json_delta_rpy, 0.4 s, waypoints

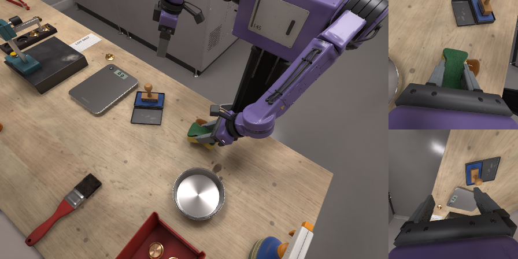R 496 -246 195, 14 -20 -97, 83 56 0, 94. L 623 26 52, 15 -63 -76, -97 -24 0, 40. Camera 959 185 647, -47 -27 -84, -59 81 7

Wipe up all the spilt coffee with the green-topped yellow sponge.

{"right": {"position": {"x": 0.3, "y": 1.0, "z": 0.0}}, "left": {"position": {"x": 1.4, "y": -1.7, "z": -11.2}, "rotation": {"roll": -0.2, "pitch": -0.2, "yaw": 1.3}, "grip": 0.41}}
